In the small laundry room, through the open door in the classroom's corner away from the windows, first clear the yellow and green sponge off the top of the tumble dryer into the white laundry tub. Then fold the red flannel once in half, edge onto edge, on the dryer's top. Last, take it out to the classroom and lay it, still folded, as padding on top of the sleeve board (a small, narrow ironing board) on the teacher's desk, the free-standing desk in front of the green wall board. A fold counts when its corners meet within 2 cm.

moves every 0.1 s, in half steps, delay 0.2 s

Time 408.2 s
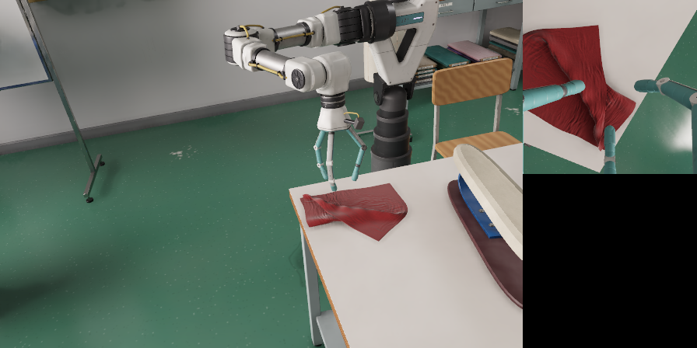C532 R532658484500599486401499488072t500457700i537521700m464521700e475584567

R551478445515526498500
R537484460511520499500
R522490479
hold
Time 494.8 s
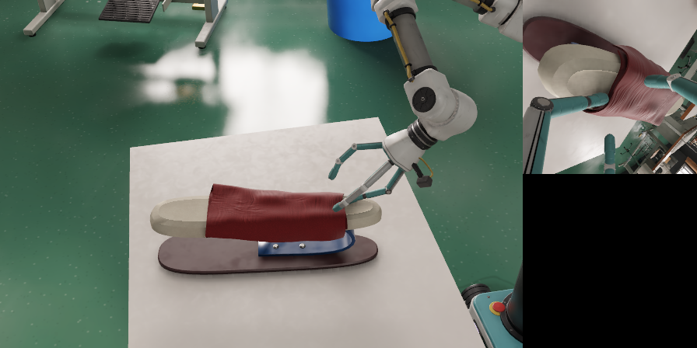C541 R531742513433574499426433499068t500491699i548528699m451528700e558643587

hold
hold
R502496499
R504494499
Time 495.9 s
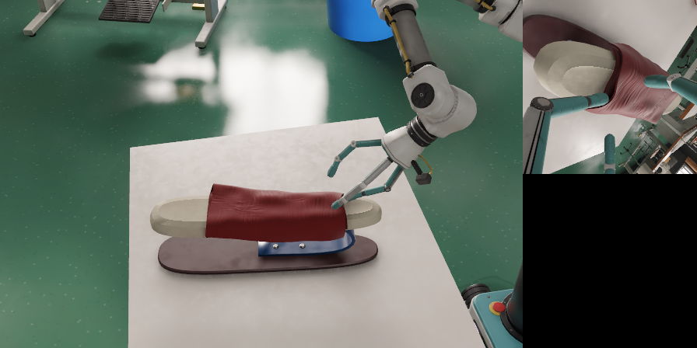C541 R530740513433574499426433499068t500491699i548528699m451528700e559642587

R486498499
R486500499
R488502499
R492500498
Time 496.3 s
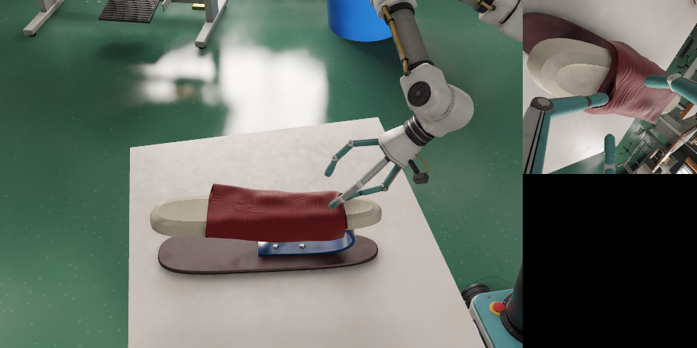C541 R528740513433574499426433499068t500491699i548528699m451528700e559642588

hold
hold
hold
R500498500500500490500
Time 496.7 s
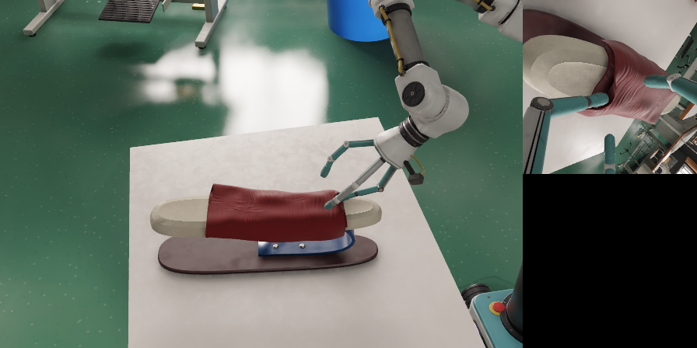C541 R526740513433574499426433499068t500491699i548528699m451528700e559642589

R498500500500500482500
R496498499500500473500
R499500498500500473500
R499498496501500480500
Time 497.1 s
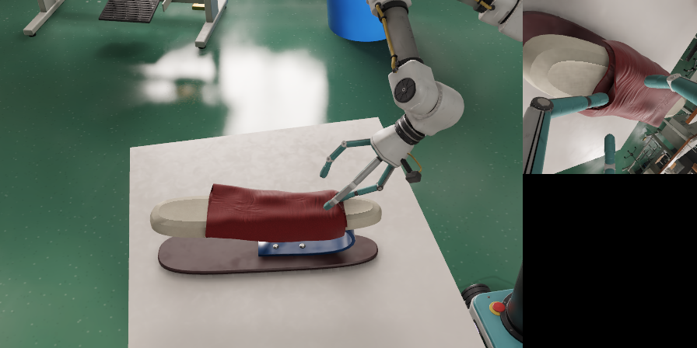C541 R526740513438578500422438499068t500491699i548528699m451528700e559643590

hold
hold
hold
hold
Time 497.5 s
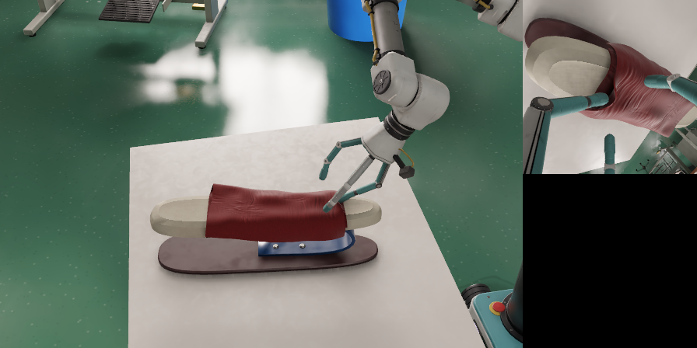C541 R526741513447585500415447498068t500491699i548528699m451528700e559644594

Ri491494500m510494500
Ri493495501m509495500
Ri490494499m510494499
Ri490494499m510494499
Ri490494499m510494499
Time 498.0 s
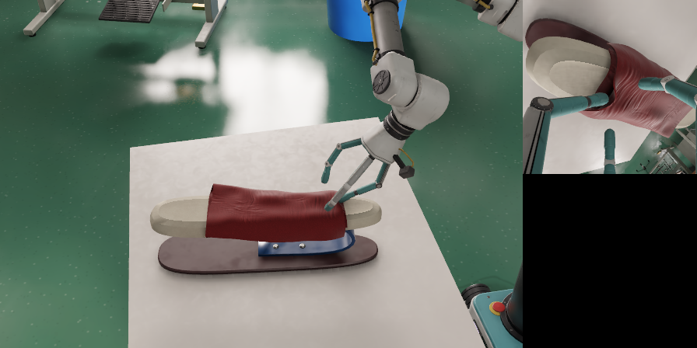C541 R527741512447585500415447498055t500491699i541523700m460523700e559644594

Ri490494498m510494498
Ri490495498m510495498
Ri490495498m510495498
Ri491495498m509495498
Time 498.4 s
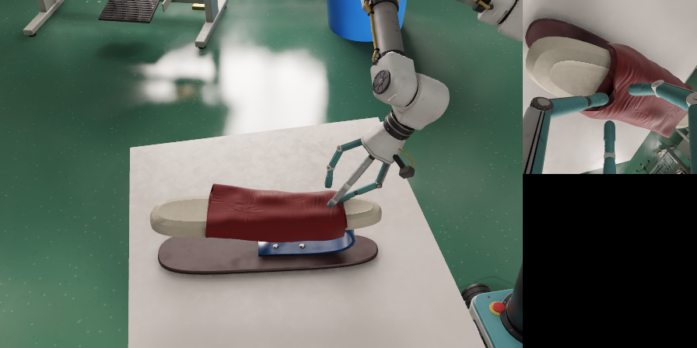C541 R527741513447585500415447498035t500491699i528515697m473515698e559644594

Ri492495498m508495498
Ri493496499m507496499
Ri494496499m507496499
Ri494496499m507496499
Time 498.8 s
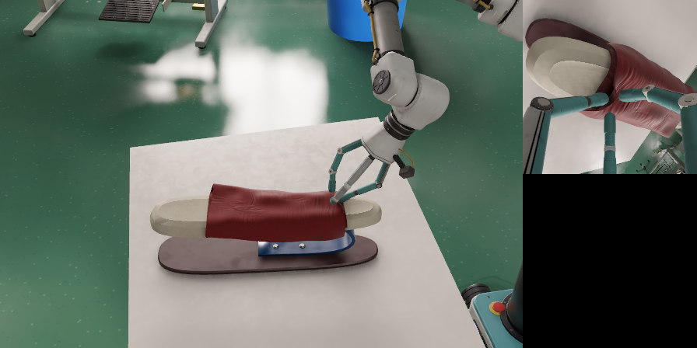C541 R527741513447585500415447498017t500491699i516509695m484509695e559644594

Ri494496499m507496499
Ri494497499m507496499
Ri493497499m507496498
Ri493497499m507496498
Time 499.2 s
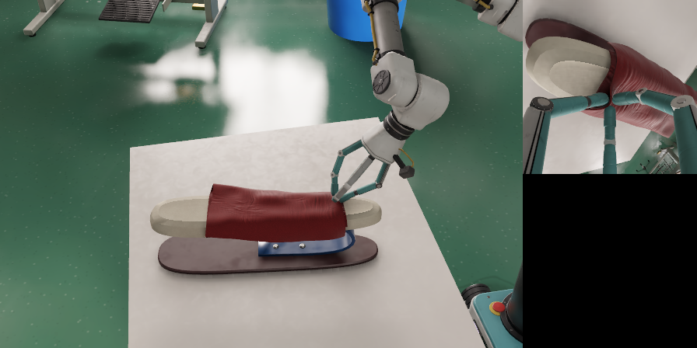C541 R527741512447585500415447498005t500491699i509505694m493504694e559644594

Ri493496498m507496498
Ri492496498m507496498
Ri492495497m508496497
R506498501500500502500m508496497
R509498504499500506500i492495497
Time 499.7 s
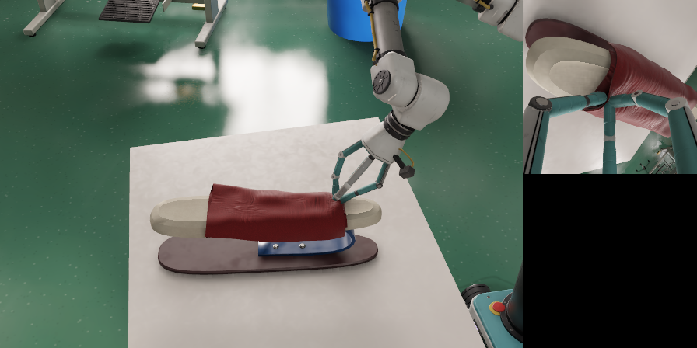C541 R527741512447585500415447498001t500488700i504502694m496501694e559644594

R513498507500500508500
R515496508500500510500m509496497
R515496506500500508500i491496496
R513496505500500508500
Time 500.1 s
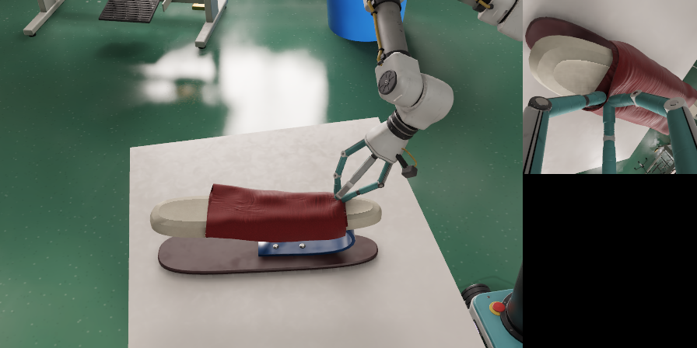C541 R527741513444583499417444499001t500488700i504502695m496501694e559644594

R513498507500500508500m509496496
R513498507500500508500
R511498505500500508500
hold
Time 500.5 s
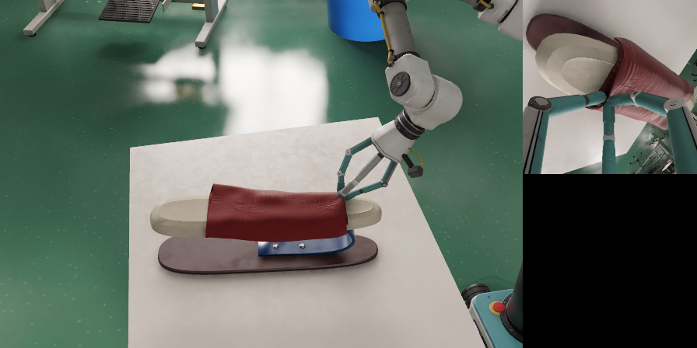C541 R529741515440580499420440499001t500487700i504502695m497500695e560643594

hold
hold
R503498495
R502498490
R503498486
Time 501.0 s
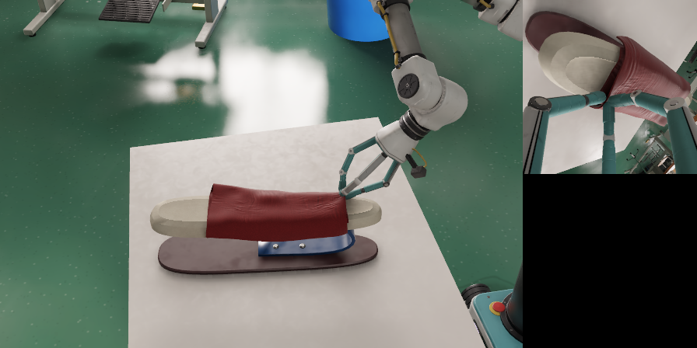C541 R530740515438579499421438499001t500487700i504502695m497500695e560643593

R504498484
R504498484
R503498486
R502498490e501494494
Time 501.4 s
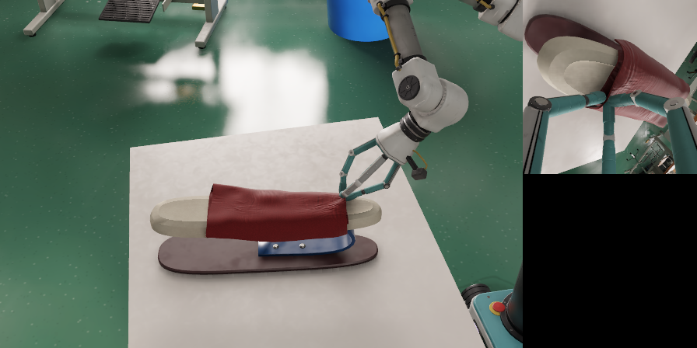C541 R530741514438579499421438499001t500487700i504502695m497500695e559643591

R501498494e501498494
hold
hold
hold
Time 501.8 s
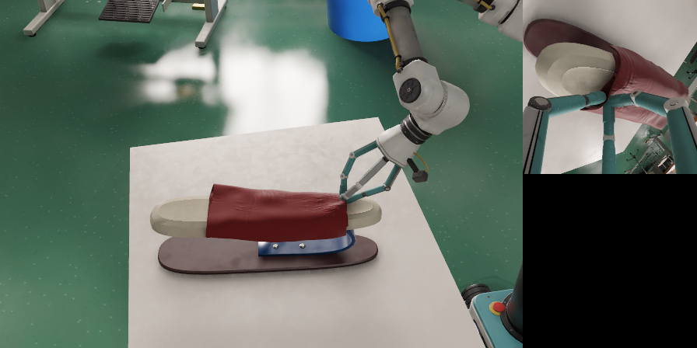C541 R530741512438579499421438499001t500487700i504502695m497500695e559642589

R502492499
R502486499
R502480499
R502480499
hold
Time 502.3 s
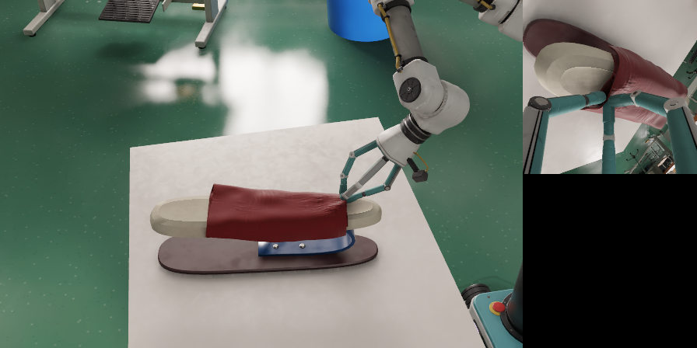C541 R530740512438579499421438499001t500487700i504502695m497500695e559642590

R502492499
hold
hold
hold
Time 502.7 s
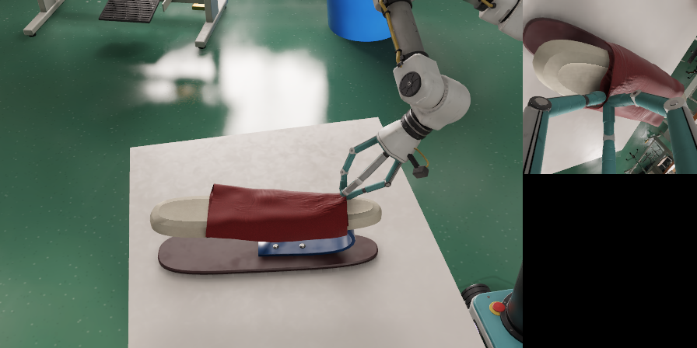C541 R530738512438579499421438499001t500487700i504502695m497500695e560641590

R503498503
R502498509
R501498513
R501498513
R501498513
R504500511
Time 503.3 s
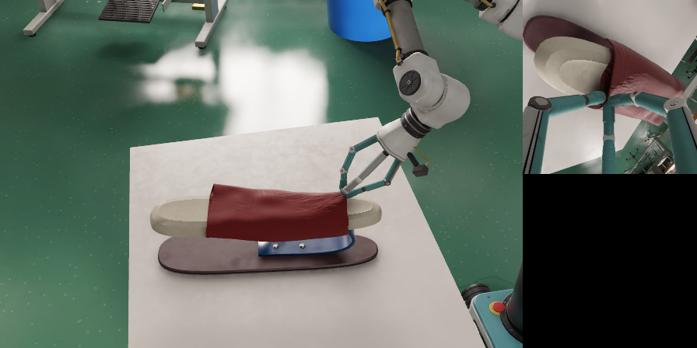C541 R530738513438579499421438499001t500487700i504502695m497500695e560640592

hold
R503498503
hold
hold
